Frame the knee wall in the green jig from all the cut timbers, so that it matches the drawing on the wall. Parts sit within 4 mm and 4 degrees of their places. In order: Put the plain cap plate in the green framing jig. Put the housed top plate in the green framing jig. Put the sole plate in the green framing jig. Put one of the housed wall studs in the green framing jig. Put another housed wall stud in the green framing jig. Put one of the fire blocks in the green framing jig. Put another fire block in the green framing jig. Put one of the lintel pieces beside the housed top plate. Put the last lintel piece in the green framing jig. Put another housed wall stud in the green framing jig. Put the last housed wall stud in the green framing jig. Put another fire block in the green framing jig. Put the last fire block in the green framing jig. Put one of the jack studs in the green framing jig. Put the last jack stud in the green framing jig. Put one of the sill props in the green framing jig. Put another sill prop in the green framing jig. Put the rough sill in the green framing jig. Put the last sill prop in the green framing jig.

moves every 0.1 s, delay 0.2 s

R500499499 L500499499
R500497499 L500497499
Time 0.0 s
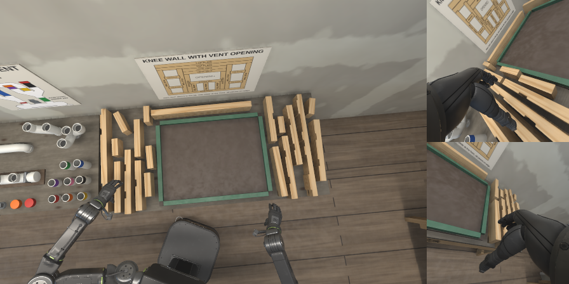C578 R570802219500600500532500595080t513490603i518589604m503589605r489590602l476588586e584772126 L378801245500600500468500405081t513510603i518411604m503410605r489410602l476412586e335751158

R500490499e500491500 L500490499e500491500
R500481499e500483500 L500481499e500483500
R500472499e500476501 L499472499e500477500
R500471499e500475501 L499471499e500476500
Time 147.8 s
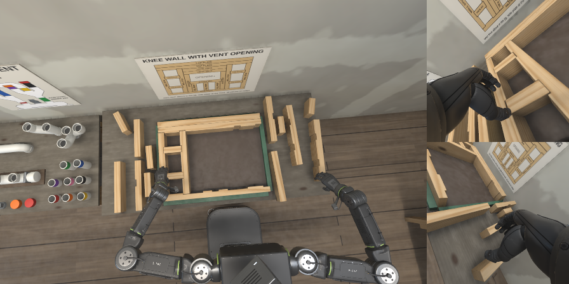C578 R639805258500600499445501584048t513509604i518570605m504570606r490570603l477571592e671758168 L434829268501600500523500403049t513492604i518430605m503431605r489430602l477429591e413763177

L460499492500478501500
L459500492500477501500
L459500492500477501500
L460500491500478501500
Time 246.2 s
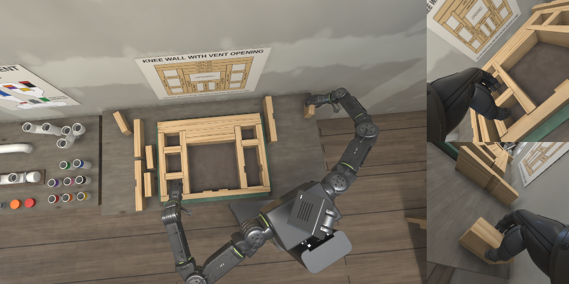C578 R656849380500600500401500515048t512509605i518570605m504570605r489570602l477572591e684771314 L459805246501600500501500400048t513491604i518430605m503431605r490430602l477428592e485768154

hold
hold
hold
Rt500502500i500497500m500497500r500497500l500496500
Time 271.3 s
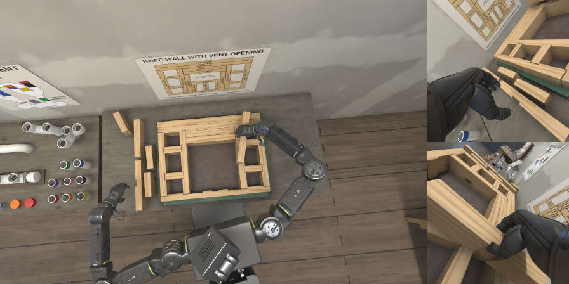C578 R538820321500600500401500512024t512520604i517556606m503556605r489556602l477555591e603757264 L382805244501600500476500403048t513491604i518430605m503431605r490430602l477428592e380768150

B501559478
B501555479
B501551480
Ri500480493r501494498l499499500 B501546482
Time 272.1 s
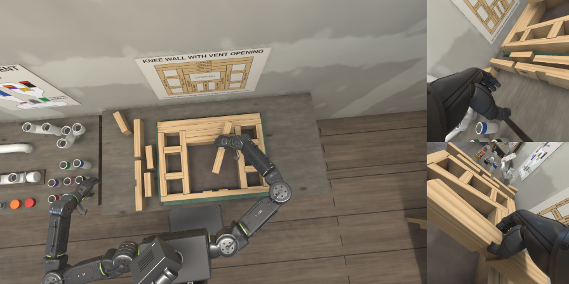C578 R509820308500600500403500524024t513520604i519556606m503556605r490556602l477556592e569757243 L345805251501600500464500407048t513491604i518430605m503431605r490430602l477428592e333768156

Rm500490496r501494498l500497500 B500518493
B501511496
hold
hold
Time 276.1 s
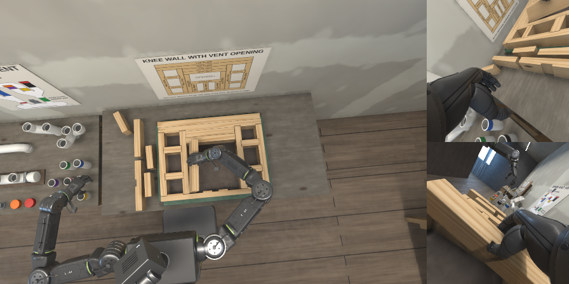C578 R473827284473595487405472489024t513520604i516556606m503556605r491555602l477554591e556768246 L338805253501600500461500408048t513491604i518430605m503431605r490430602l477428592e325769158

R501507497504500500500
R501505498
hold
hold
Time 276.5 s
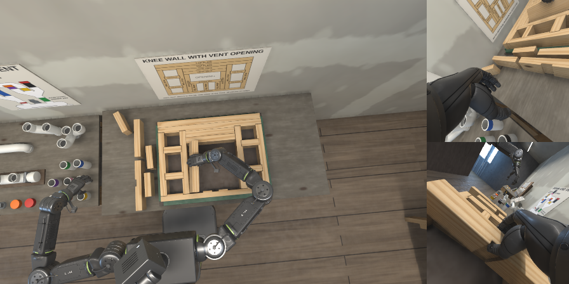C578 R473830283473596491405472488024t513520604i516556606m503556605r491555602l477554591e557769245 L338805253501600500461500408048t513491604i518430605m503431605r490430602l477428592e325769158

R500499500
Rt501537483r499497500
hold
R501502499
R501508497502501500500r500496499
R501515496
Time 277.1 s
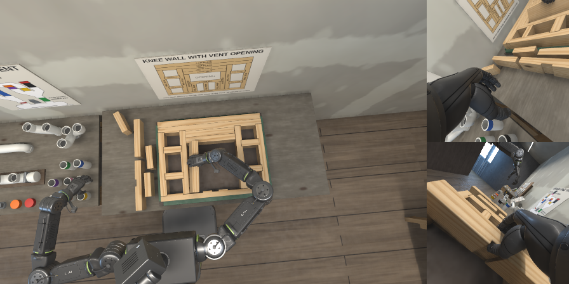C578 R473830283473596491405472487024t513520604i516556606m503556605r490555602l477554591e557769245 L338805253501600500461500408048t513491604i518430605m503431605r490430602l477428592e325769159

R501519496
R501520497
R501520497
R500521497e494511503
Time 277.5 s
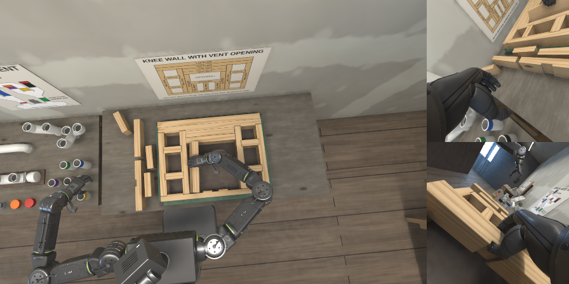C578 R473836282473596493405472488024t513520604i516556606m503556605r490555602l477554592e557772245 L338805253501600500461500408048t513491604i518430605m503431605r490430602l477428592e325769158

R500522498e493510504
R499518499e493509504
R497511498e494507504
R495504498e495503504
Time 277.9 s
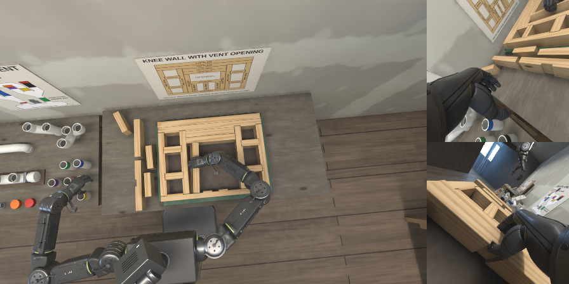C578 R473843282473596492405472488024t512520604i516556606m503556605r489555602l477554592e555775245 L338805253501600500461500408048t513491604i518430605m503431605r490430602l477428592e325768158

R495501498
R495500498
R498501499
R500501499
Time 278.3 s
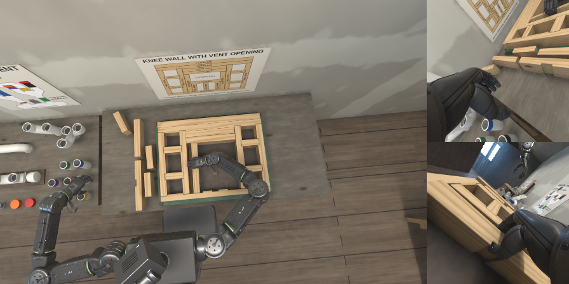C578 R472847282473596492405473488024t511520604i516556606m503556605r489556602l477555592e554777247 L338805253501600500461500408048t513491604i518430605m503431605r490430602l477428592e325768158

R501502499
hold
hold
hold
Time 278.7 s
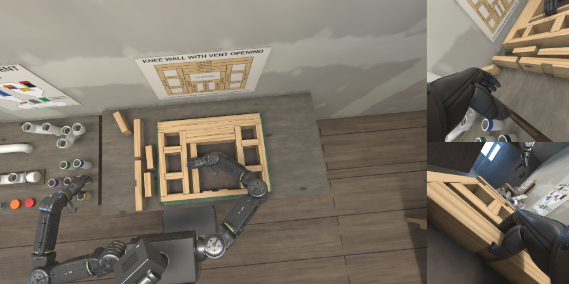C578 R471847281473596493405472487024t511520604i516556606m503556605r489556603l477555592e553778247 L338805253501600500461500408048t513491604i518430605m503431605r490430602l477428592e325768158

R501501500t501520494i501489497m501495498r500497499l500499500
Rt500499500i500499500m500499500r500499500l500499500
Ri500501500m500501500r500501500l500501500
Rt500499500i499502500m500502500r500502500l500502500
Ri499502500m500503500r500503500l500503500
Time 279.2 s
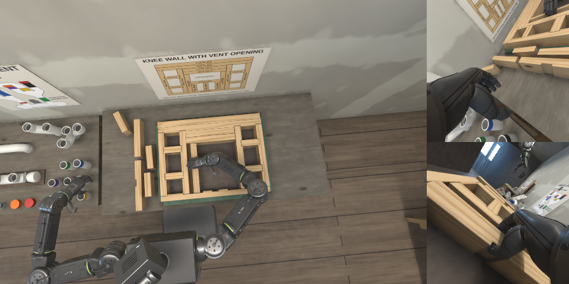C578 R471847282473596493405472488027t511517605i516557606m503556605r489556603l477555592e553778247 L338805253501600500461500408048t513491604i518430605m503431605r490430602l477428592e325768158

R500500499t500499500i500503500m500504500r500503500l500504500
Rt500494499i501507499m500510500r500508500l500510500
Rt501490500i501511500m500515501r500511500l500513500
Rt501493500i501509500m500518501
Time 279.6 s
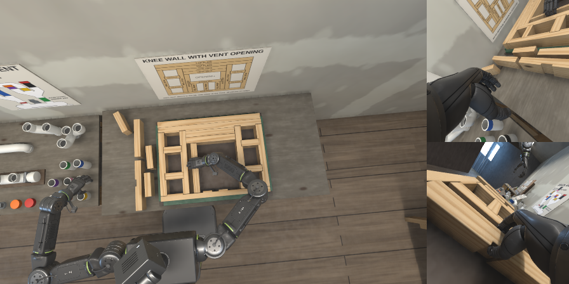C578 R471848282473596493405472488030t511516605i516560606m503558604r489560603l477559592e553778247 L338805253501600500461500408048t513491604i518430605m503431605r490430602l477428592e325768158

Rt501497500i501505500m501518500
R498500499500499500500m501517500
Ri501500500m501516500
Rm500516501
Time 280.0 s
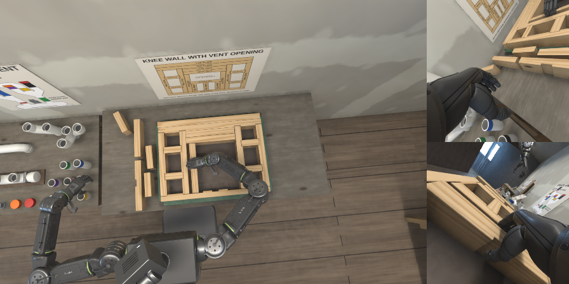C578 R472848282473596493405472488048t512508604i517570606m503567604r489570603l477571592e554778246 L338805253501600500461500408048t513491604i518430605m503431605r490430602l477428592e325768158

R497498498t500501500
R499496498500500501500m500516501
R501493499500500503500
R502492499500500504500m500515500
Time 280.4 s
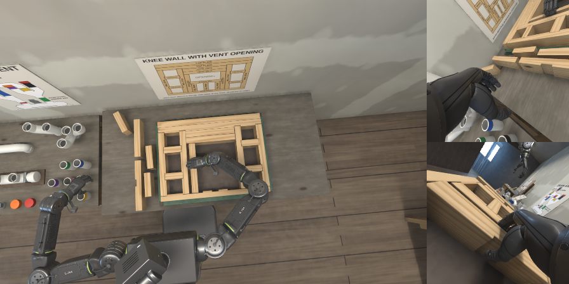C578 R472847282472596493405471488049t512509604i518570606m504571605r489570603l477571592e554778246 L338805253501600500461500408048t513491604i518430605m503431605r490430602l477428592e325768158

R501491499499499505500m499513500
R498494498499499504500
R492496499m500495501
R488497498m500487500
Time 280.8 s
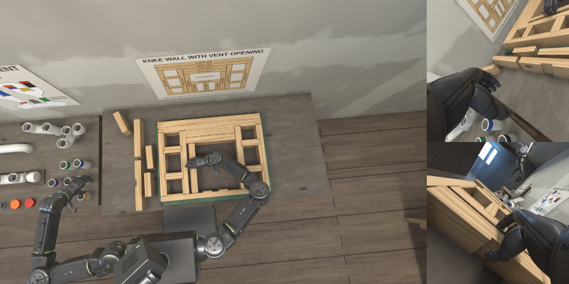C578 R472845282468594492406467488055t512509604i518570606m503584605r489570603l477571592e555778245 L338805253501600500461500408048t513491604i518430605m503431605r490430602l477428592e325768158

R487496498m500487500
R491491498501500499500m500492500
R496484499501500496500e500484505
R500478499502500491500e500473507
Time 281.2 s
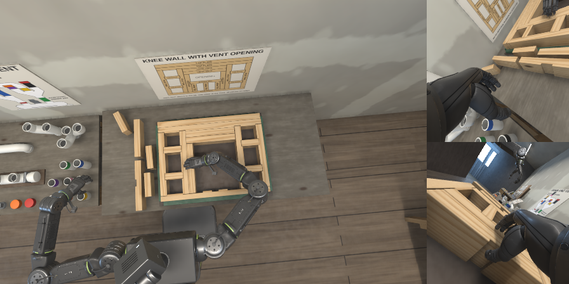C578 R468843282467594492407466487048t512509604i518570606m503571605r489570603l477571592e554779246 L338805253501600500461500408048t513491604i518430605m503431605r490430602l477428592e325768158

R500474499503500486500e497465510
R497474498504500482500e492459513
R492475497504500481500e486458516
R484478494504500483500e480460517
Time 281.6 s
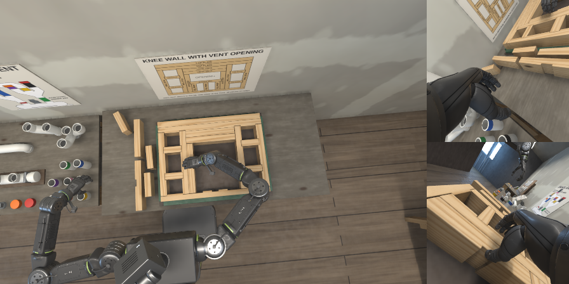C578 R468835281481598495403480487048t512509604i518570606m503570605r489570603l477571592e553768249 L338805253501600500461500408048t513491604i518430605m503431605r490430602l477428592e325768158

R473484490503500487500e472465520
R462490485502500492500e464471522
R451494482501501496500
R444497479
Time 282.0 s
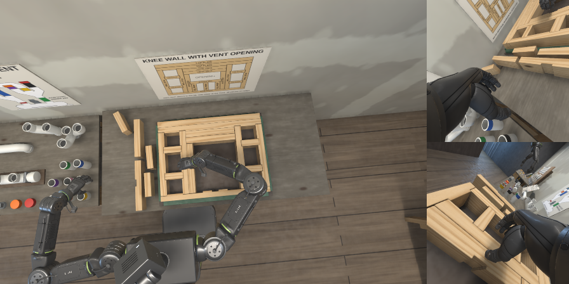C578 R462830279497600499401497486048t512509604i518570606m503570605r489570603l477571592e547758254 L338805253501600500461500408048t513491604i518430605m503431605r490430602l477428592e325769158

R440499477
R440500475e438484519
R439499475500501501500e436480514
R439499476e432483510
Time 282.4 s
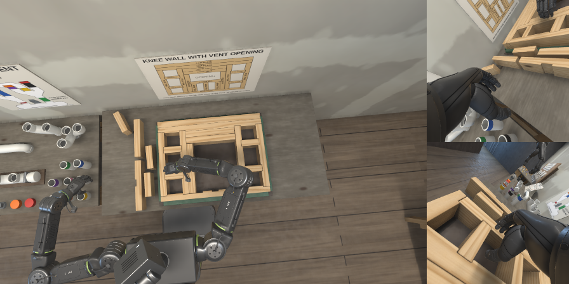C578 R440829272500600499401500487048t512509604i518570606m503570605r489570603l477571592e525749264 L338805253501600500461500408048t513491604i518430605m503431605r490430602l477428592e325769158

R438499478e436493506
R438499478e442506504
R438500478500501501500e450520503
R438500478e453527501
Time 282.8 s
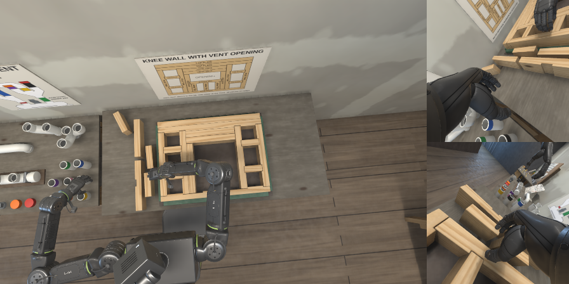C578 R418829264500600499401500488048t512509604i518570606m503570605r489570603l477571592e503745266 L338805253501600500461500408048t513491604i518430605m503431605r490430602l477428592e325768158

R439500478e454530498
R446504480e458535496
R456511483e468540495 Le500502501
R471519488e482545496
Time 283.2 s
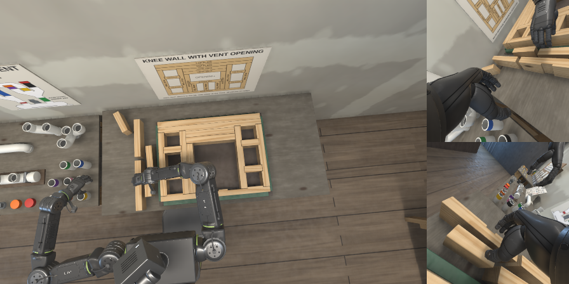C578 R397830257500600499401500488048t512509604i518570606m503570605r489570603l477571592e487754266 L338805253501600500461500408048t513491604i518430605m503431605r490430602l477428592e325768158

R486526493e491550496 Le500499501
R495527497500501501500e500545496
R500522499e502534496
R501515499e502522497
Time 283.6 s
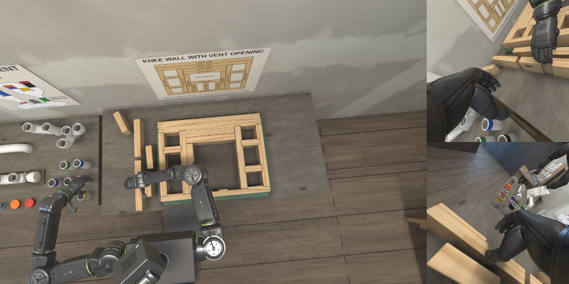C578 R389836253500600499401500488048t512509604i518570606m503570605r489570603l477571592e482766265 L338805253501600500461500408048t513491604i518430605m503431605r490430602l477428592e325769159

hold
hold
hold
hold
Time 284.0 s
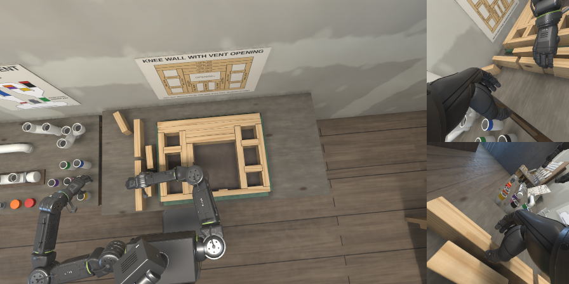C578 R389842253499600499401499489048t512509604i518570606m503570605r489570603l477571592e483775264 L338805253501600500461500408048t513491604i518430605m503431605r490430602l477428592e325769158

hold
hold
R502499500
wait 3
R501501499t500502501i500498500m500497500r500497500l500498500
R502503499501501499500t501505500m500498500e500508498
R502505500t501517498i500492499m500495499e500513497
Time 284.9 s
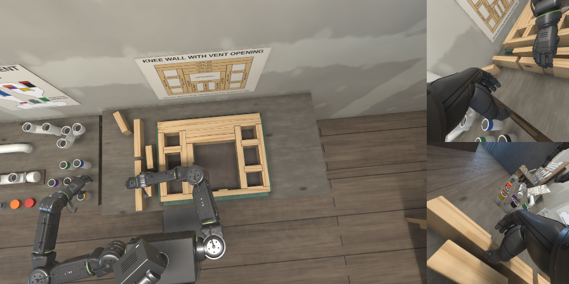C578 R389842254499600499401499489047t512510604i518569606m503569606r489569603l477571592e483775264 L338805253501600500461500408048t513491604i518430605m503431605r490430602l477428592e325769158

R503507501502501498500t500503500i500498500m500498500e500513497
R503510500t500496500m500499500e499512497
R502510500501501498500m500501500e498514496
R501510500i500501500m500501500e499515495
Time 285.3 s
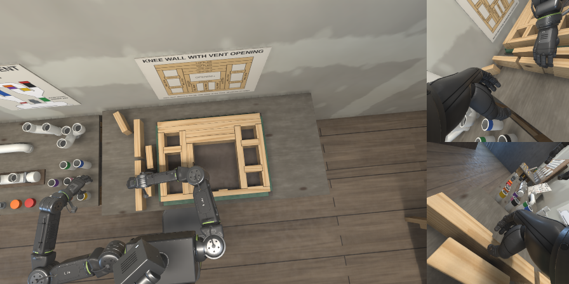C578 R390844254501600500400501490034t513518604i518565605m503566605r489567603l477569592e484778263 L338805253501600500461500408048t513491604i518430605m503431605r490430602l477428592e325769158

R501510500e500515495
R500510499e500515495
R500509499e499515495
R499509499e499515494
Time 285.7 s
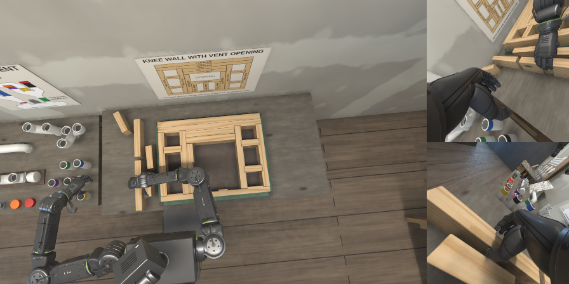C578 R390848254503600500400503491042t513512604i518566606m503567605r489567603l477569592e484784262 L338805253501600500461500408048t513491604i518430605m503431605r490430602l477428592e325769158

R499508499e499514494
R499506498e499513494
R500504498e500511495
R501503499
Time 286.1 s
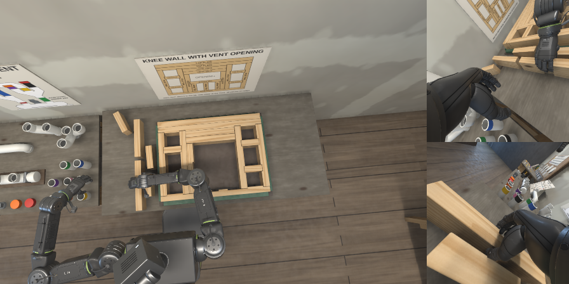C578 R389851254503600500400503491042t513512604i518567606m503567605r489567603l477569592e483789260 L338805253501600500461500408048t513491604i518430605m503431605r490430602l477428592e325769158

hold
hold
Rt500500501
hold
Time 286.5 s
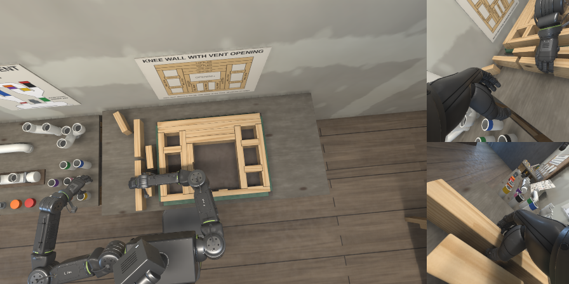C578 R389852254503600500400503491042t513512604i518567606m503567605r489567603l477569592e484791259 L338805253501600500461500408048t513491604i518430605m503431605r490430602l477428592e325769158

hold
Rt500505500i500495500m500495500r500495500l500495500
Re501505498
Rt500500499i500494500m500495500r500494500l500496500
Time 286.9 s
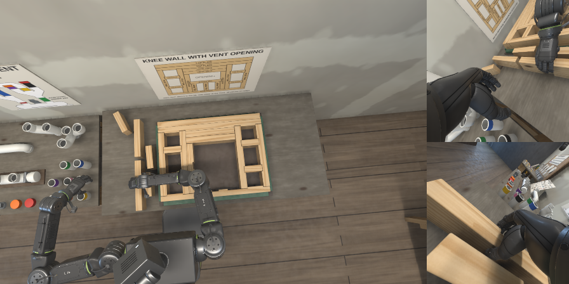C578 R389852254503600500400503491041t513512605i518565606m503566605r489566603l477568592e484791259 L338805253501600500461500408048t513491604i518430605m503431605r490430602l477428592e325769158

Ri500494500m500495500r500494499l500496500
Ri500499500m500495500r500494500l500495500
Rm500495500r500494500
Rm500495500r500495500l500495500
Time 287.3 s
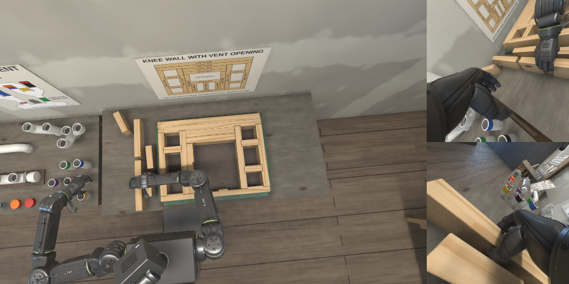C578 R389852254503600500400503491035t513512604i518560606m503559605r489559602l477563592e484792259 L338805253501600500461500408048t513491604i518430605m503431605r490430602l477428592e325769158

Rm500495500r500494500l500495500e500506497
Rm500495500r500494500l500500499
Rm500495500r500494500l500501500e501510495
Rm500495500r500499499
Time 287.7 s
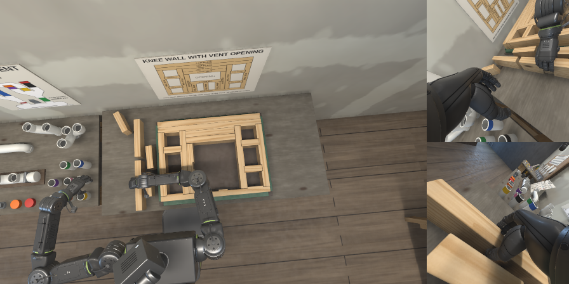C578 R389852254503600500400503491033t513511604i518561606m503553605r489552603l477558592e484793258 L338805253501600500461500408048t513491604i518430605m503431605r490430602l477428592e325769158

Rt500510499i500495499m500498499e501510495
R502497500500499500500t502525495i499487497m500496497l500499500
R502493499500498500500t503537488i499482494m500491495r501495498l500498500
R501484499500497501500t504538486i499480493m501488494r501493498
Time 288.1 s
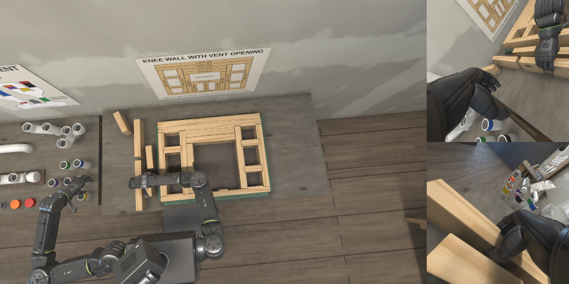C578 R389852254503600500400503491030t513513604i518559605m503552606r489552602l477560592e484796257 L338805253501600500461500408048t513491604i518430605m503431605r490430602l477428592e325769158

R501472499500496501500t503538486i500478493m501486494l500498500
R502461499500496501500i500477492l500498500
R503452499500497501500t501538485l500498500e503474512
R504445500m501488494l500498500e504470513
